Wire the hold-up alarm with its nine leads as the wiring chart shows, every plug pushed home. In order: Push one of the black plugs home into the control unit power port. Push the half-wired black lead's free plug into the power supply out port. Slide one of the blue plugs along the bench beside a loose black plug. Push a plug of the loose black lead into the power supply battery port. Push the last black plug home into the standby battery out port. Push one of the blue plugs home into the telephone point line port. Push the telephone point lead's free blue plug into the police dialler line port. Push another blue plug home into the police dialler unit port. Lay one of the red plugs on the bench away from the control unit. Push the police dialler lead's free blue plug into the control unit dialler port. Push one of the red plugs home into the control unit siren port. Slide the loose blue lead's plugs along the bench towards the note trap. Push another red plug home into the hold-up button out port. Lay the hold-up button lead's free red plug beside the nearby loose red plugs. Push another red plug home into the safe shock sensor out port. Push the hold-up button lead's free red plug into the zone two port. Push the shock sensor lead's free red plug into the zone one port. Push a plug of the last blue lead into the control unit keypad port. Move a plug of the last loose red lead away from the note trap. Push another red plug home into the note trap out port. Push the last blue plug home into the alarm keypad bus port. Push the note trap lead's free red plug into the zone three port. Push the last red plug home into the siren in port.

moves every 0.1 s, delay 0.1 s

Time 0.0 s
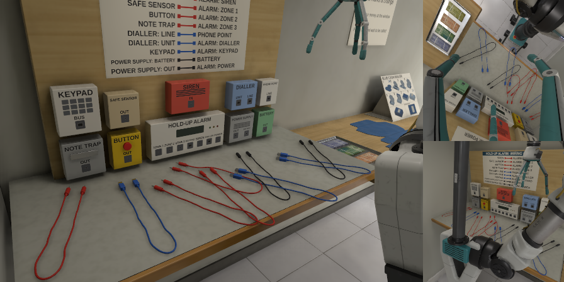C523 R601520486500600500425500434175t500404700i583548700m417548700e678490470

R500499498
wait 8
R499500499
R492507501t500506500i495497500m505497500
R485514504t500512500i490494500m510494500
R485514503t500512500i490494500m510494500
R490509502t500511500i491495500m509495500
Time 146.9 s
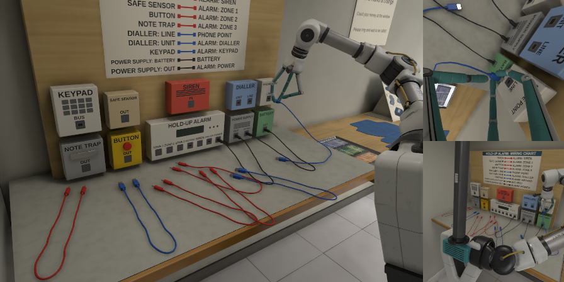C523 R574576555482595527447468579016t500481667i512505701m489504701e669535515

R491499510498500498500
R495499505
R496498504
R496498504
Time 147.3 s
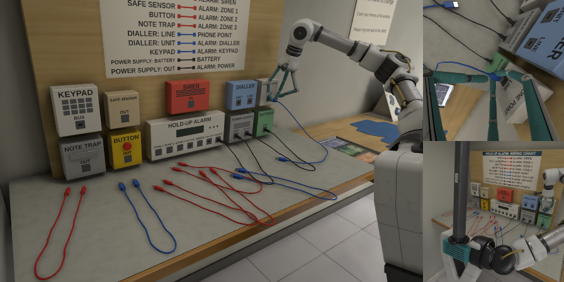C523 R572576558484595525447470579016t500481667i512505701m489504701e665534516

R496499504
R496499504
R496498504
R496498504
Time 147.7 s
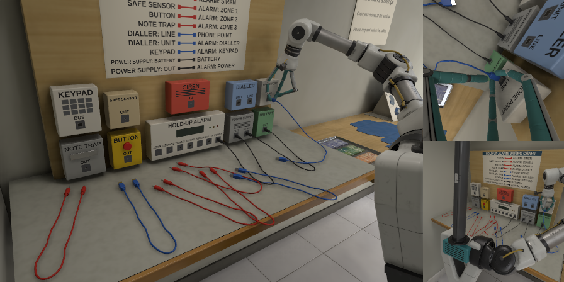C523 R571576559484595525447470579016t500481667i513503701m490502700e664534516

R496498504
hold
hold
hold
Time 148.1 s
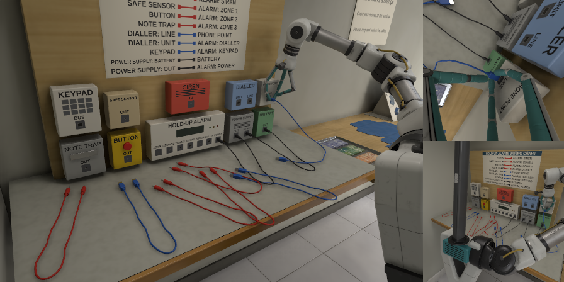C523 R570576560484595525447470579015t500481667i513501700m490500700e663534516

R498499500
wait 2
R501499497
R503499494
hold
R502499495
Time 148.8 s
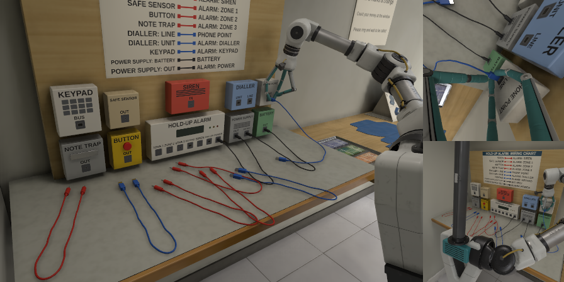C523 R570576560484595525447470579015t500481667i512503701m489502701e664534516

hold
hold
hold
hold
hold
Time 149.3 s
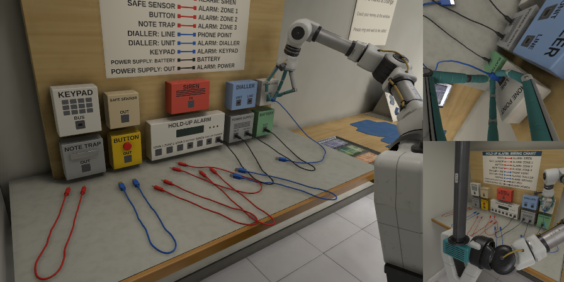C523 R570576559484595525447470579016t500481667i512505701m489504701e664534516

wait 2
Ri507504500m494503500
Ri506503500m495503499
Ri506503499
Ri503502500m495503500
R500499498i500501499m498503500
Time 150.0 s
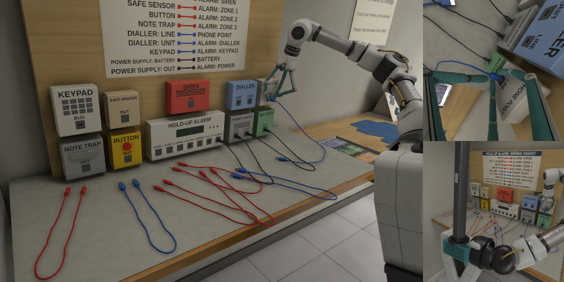C523 R570576559484595525447470579025t500481667i519508700m484507700e664534516

hold
Ri499501499
hold
Rm500501499
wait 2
R504500490502500501500
R508502484504500503500
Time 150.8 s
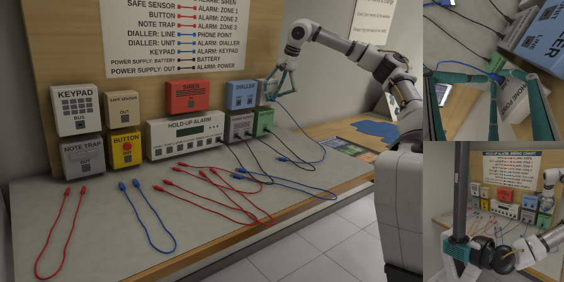C523 R571577559484595526447470579026t500481667i517510699m483510699e664534516

R508502484
R506500489
hold
hold
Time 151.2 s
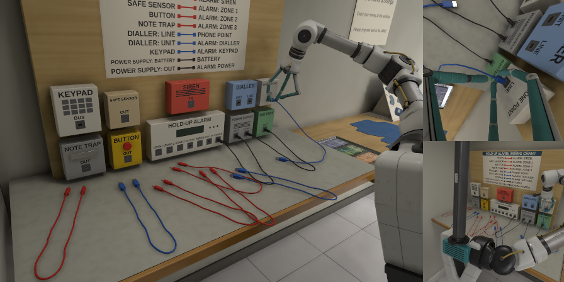C523 R572577555481594529448466578026t500481667i517510699m483510699e669536516

hold
hold
Ri490495498m509495498
hold
Ri491495498m509495499
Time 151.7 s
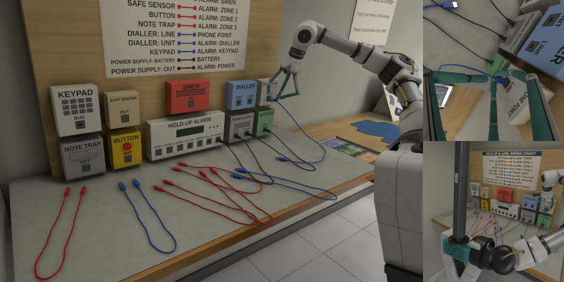C523 R573577555482594529448466578017t500481667i510506698m488506698e669536516

Ri491495498m508496499
Ri492495498m508496499
Ri491495498m510496498
Ri490495497m511497497
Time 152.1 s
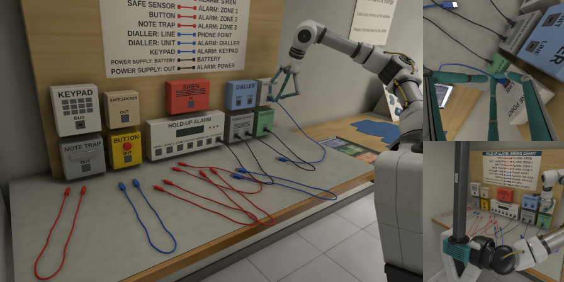C523 R572577555482594529448466578010t500481667i506503698m493503699e669536516

R500499498i489496496m514497495
Ri487495494m515497494
Ri486496494m515498494
Ri486497494m516499494
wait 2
R499498500
R498497503
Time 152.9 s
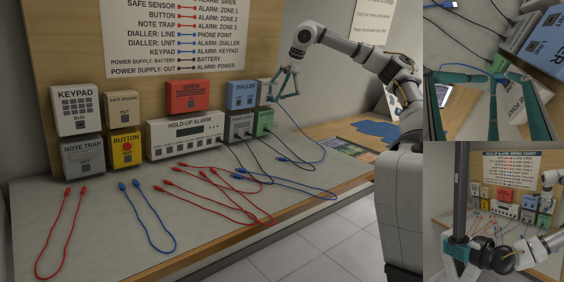C523 R572577555482594529448466578008t500481667i506502698m494503698e669536516

R496496506
R494495509
R492495511i492500498
R491496512i487503498m512503497
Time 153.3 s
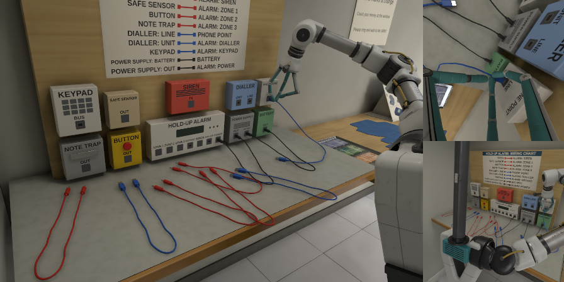C523 R572576557482594528447467578009t500481667i507497696m495496697e667535516

R490497513i487504498m512505497
R490499513m511508498
R491500512i492505499
R493501510i495509501m512512498
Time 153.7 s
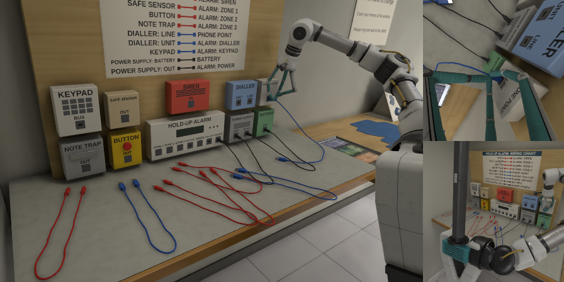C523 R570575560482594528447467578016t500481667i505490695m493489695e664535516

R495501510
R496500508
R496499508
R495498507
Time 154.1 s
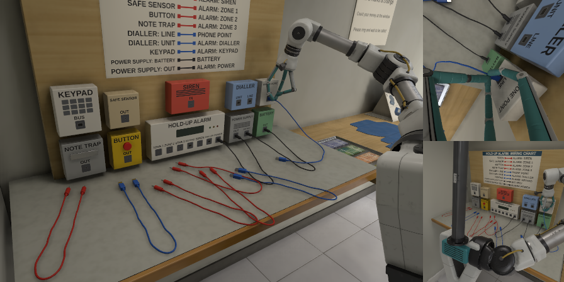C523 R570575561482594528447467578019t500481667i506487695m494487694e664535516

R494499506
R494500504
R499501498
R504501492
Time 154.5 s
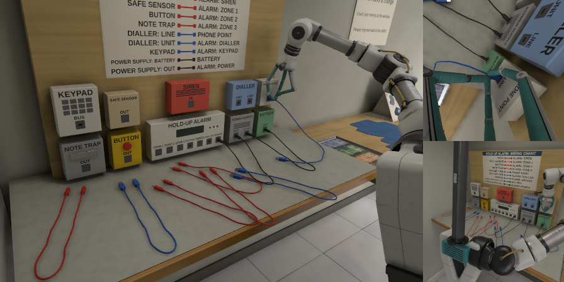C523 R570575560482594528447467578019t500481667i506487695m493487694e664535516

R508502487e517501498
R509502485
R507500487i494505500m511507498
R505499490i493498498m511499496
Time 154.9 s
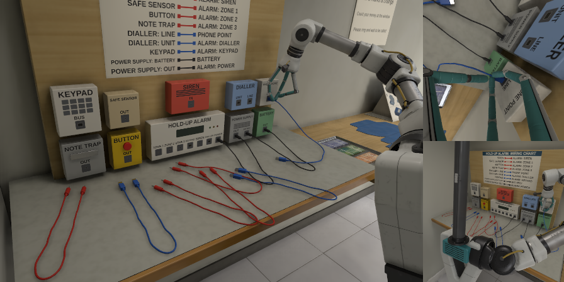C523 R572576557482594529448466578009t500481667i506502699m494502698e668535516

Ri492494497m512494495
Ri492495496
Ri493499498m511495495
Ri496506500m507503498
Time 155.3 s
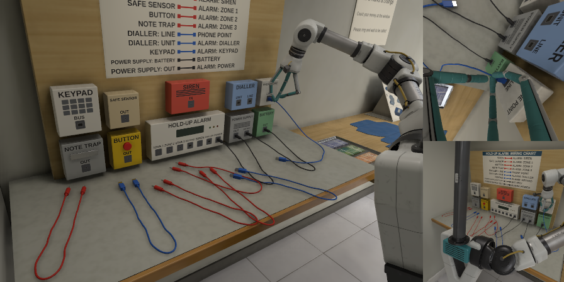C523 R572576556482594529448466578006t500481667i505500698m497500696e669535515

hold
hold
Ri506502499m492503501
Ri507500499m492501500
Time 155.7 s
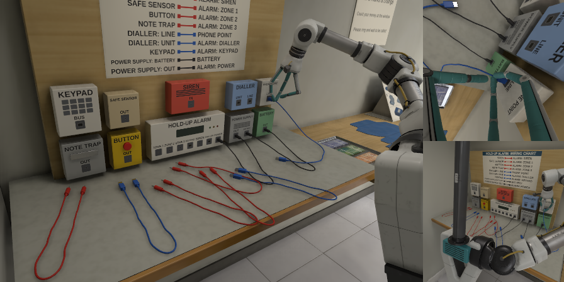C523 R573576556482594529448466578007t500481667i506503698m497502696e669535515

R500499499i507501498m492500499
Ri508505501m491503501
Ri506506501m491507502
Ri504505502m494507503
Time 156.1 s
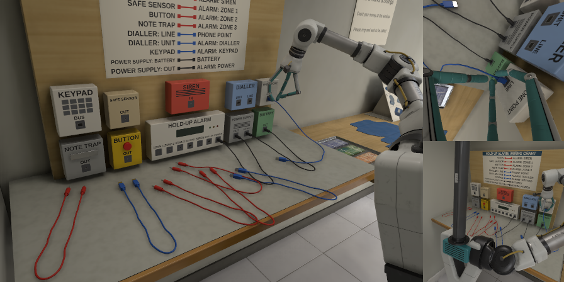C523 R573576556482594529448466578023t500481667i516507698m484506698e669535515

Rm498504502
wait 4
R500499499
hold
hold
R502489492500499500500
R503480483500497500500i500501500
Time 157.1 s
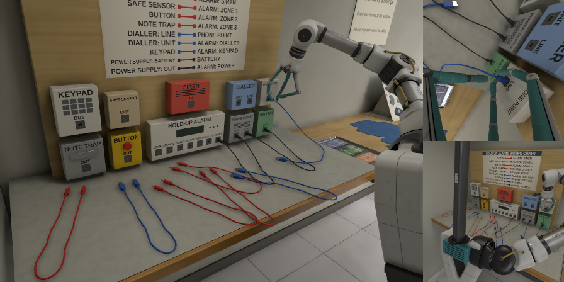C523 R573576556482594529448466578027t500481667i517509699m482510699e669535515

R501477466500493500500
R499484452500488500500
R497500443500485500500
R499514442500483500500
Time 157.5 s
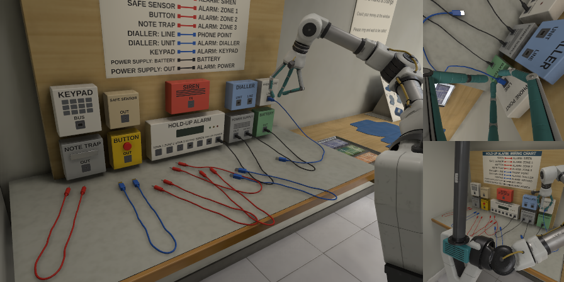C523 R572571545479594527441466573027t500481667i517510699m482510699e671534514

R505529446500482500500e520516502
R511541451499482500500e526522502
R516548457499482500500
R518551460499482500500
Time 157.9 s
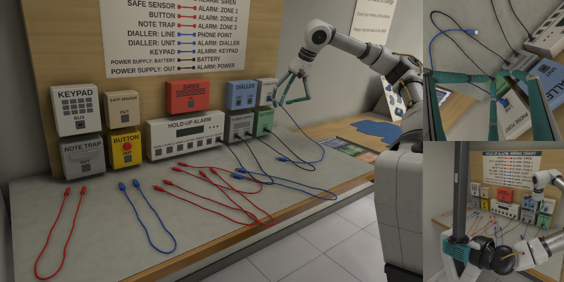C523 R573580528474594523428465560027t500481667i517510699m482510699e679539514

R518549462499482500500
R517545463499482500500
R514539467499482499500
R510535472500483499500
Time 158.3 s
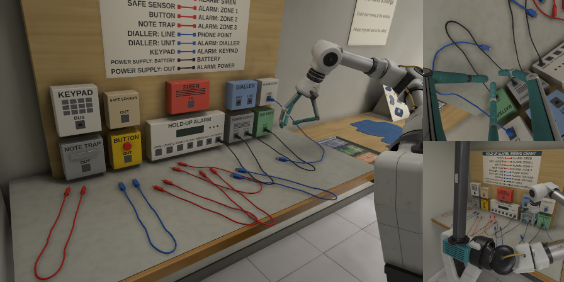C523 R578596516470594517418465545027t500481667i517510699m482510699e687548514

R507528478500487500500e514513497
R505522482500491500500e513510498
R504512488
hold
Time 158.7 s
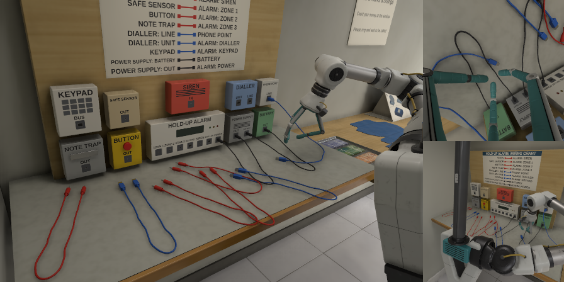C523 R580606509468594513412466533027t500481667i517510699m482510699e690551514

hold
hold
hold
R494507498
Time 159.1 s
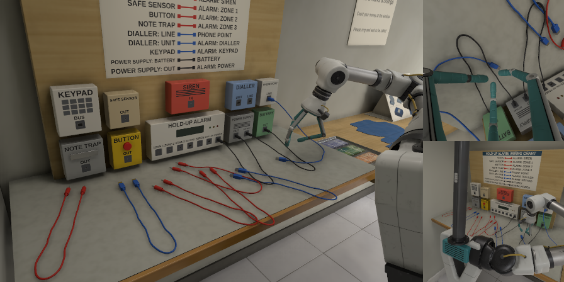C523 R581607508468594512412466532027t500481667i517510699m482510699e691552514

R488516497
R483525497500499500500
R483529497
R487529497
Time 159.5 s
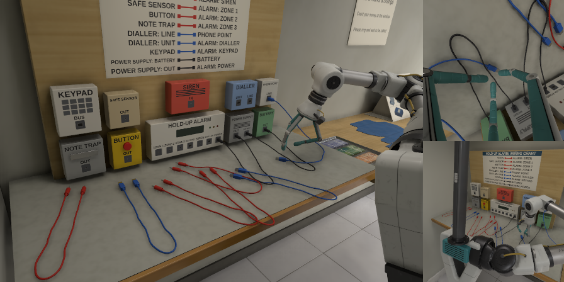C523 R576613508468594512411466532027t500481667i517510699m482510699e687552516

R492527497
R496521498
R498515499
R499509499500500500500
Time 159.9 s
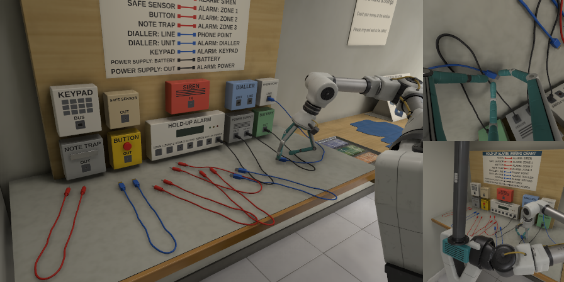C523 R574621508468594512411466531027t500481667i517510699m482510699e685555517

hold
hold
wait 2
Ri495497501m506497501
hold
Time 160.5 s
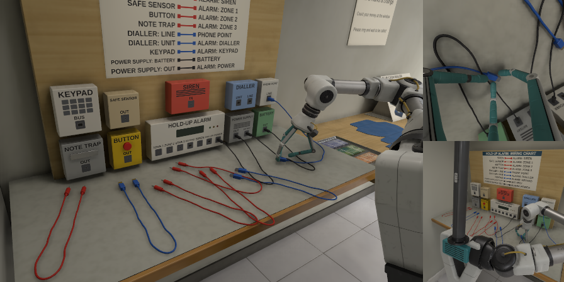C523 R574623508468594512411466531027t500481667i517510699m482510700e684555517

Ri494497500m506497500
Ri494496499m506497499
Ri493495499m509495498
Ri493496499
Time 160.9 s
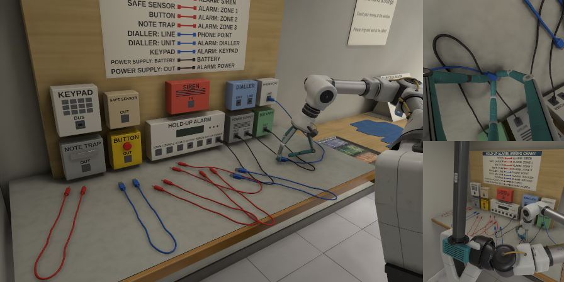C523 R574623508468594512411466531018t500481667i512506700m488506701e684555517

Ri491497498m510496497
Ri489497497m512497496
Ri487498497m513498496
Ri486498496m514499496
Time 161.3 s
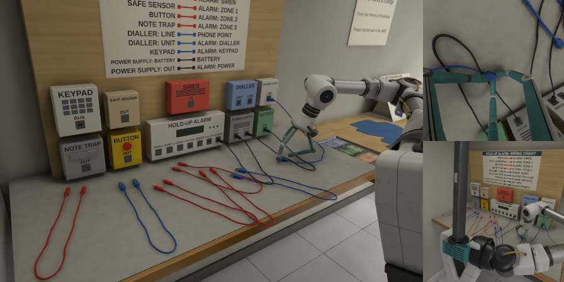C523 R574622508468594512411466531017t500481667i512505701m489505700e684555517

hold
hold
R490493501500505500500
R480488504500510500500e478486504
R470489506500515500500
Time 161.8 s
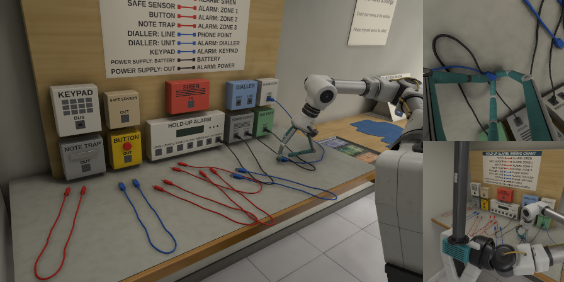C523 R573622508468594512412466534017t500481667i512506701m489505701e682554518

R467494506501518500500
R473502504501517500500
R482508503501514500500
hold
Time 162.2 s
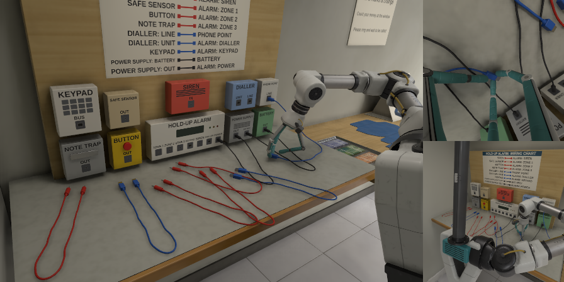C523 R564621511472594518420466549017t500481667i512506701m489505701e670549520

R497504500500504501500
hold
hold
hold
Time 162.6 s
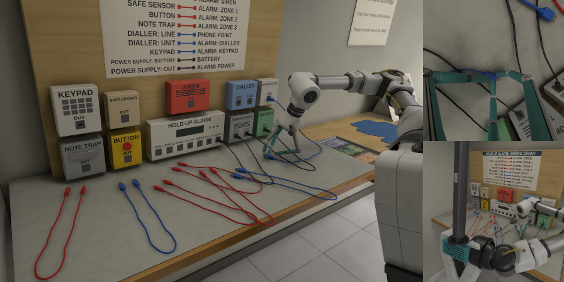C523 R563622511472594520422466553017t500481667i512506701m489505701e669549520

Ri506504500m495503499
Ri505503499
hold
Ri505503499m493504500
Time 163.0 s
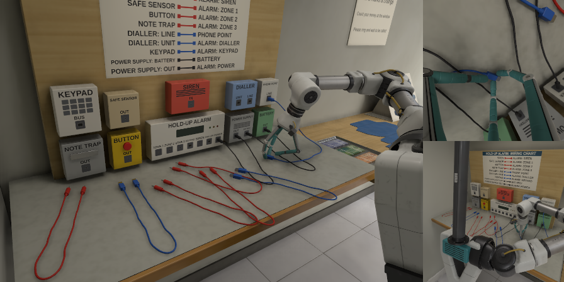C523 R563623511472594520422466553023t500481667i516508700m485508700e669549520

Ri503502500m496503500
Ri502502500
hold
hold
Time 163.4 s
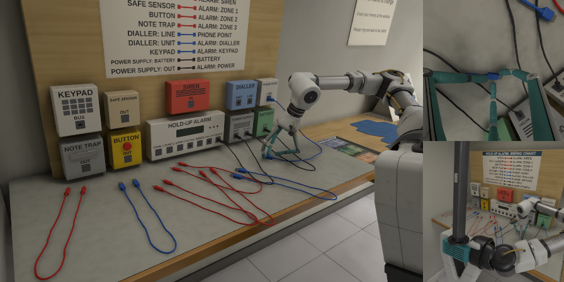C523 R563622511472594520422466553029t500481667i519511700m481511700e669549520

hold
R502499498500494500500
R504499498500488500500
R506499498500483500500
R506499498500482500500
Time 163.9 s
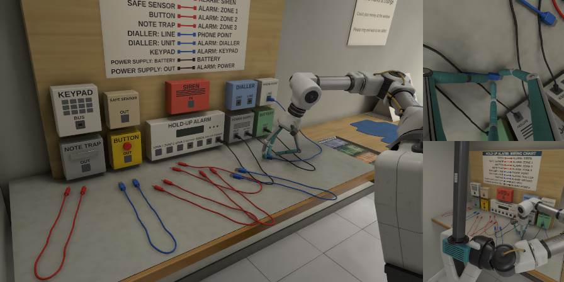C523 R563622511470594517418466545029t500481667i519511700m481511700e672550520

R505499498500484500500
R504500497500488500500
R503499498
R502499498
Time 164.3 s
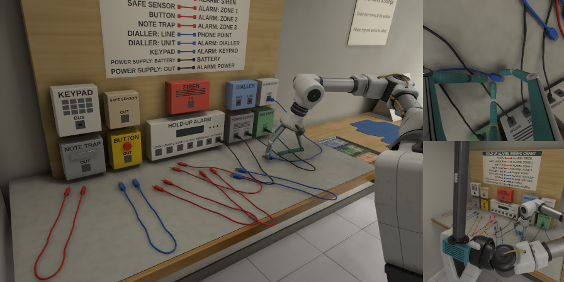C523 R565623510468594512412466532029t500481667i519511700m481511700e675553520

hold
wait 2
Ri494497501m505497501
hold
Ri493496500m506497500
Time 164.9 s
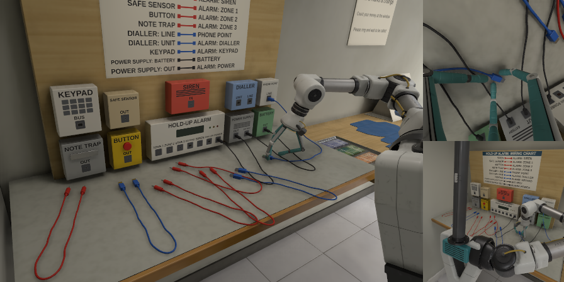C523 R565623510468594512412466532026t500481667i516509701m483510700e676553520

Ri493496499m508496499
Ri491495498m507496499
Ri491495498m508496499
Ri490495497m509496498
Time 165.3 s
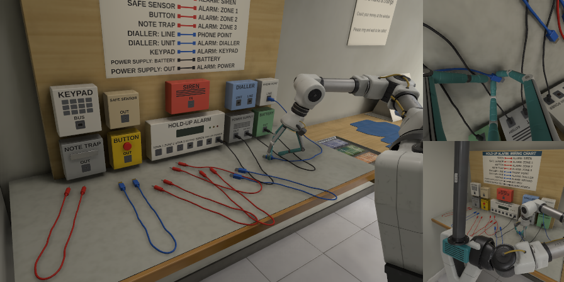C523 R565623510468594512412466532018t500481667i512506701m487506701e676553520

Ri488495496m511497498
Ri487496496m513497496
Ri486498496m514498496
Ri485500496m514499496
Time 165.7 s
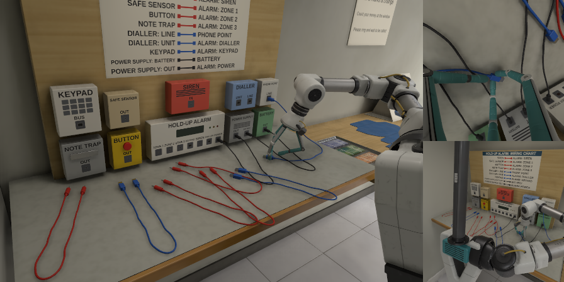C523 R565622510468594512412466532017t500481667i511504701m488506701e676553520

hold
hold
R499487499e500493498
R498473501
R495457506501506500500
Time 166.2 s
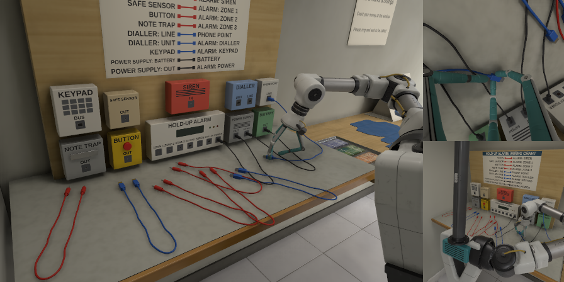C523 R565620510468594512412466532017t500481667i511505701m488506701e676551519

R492448512501513500500
R487445520500519500500
R484445526500522500500
R484446530500524500500e478473495
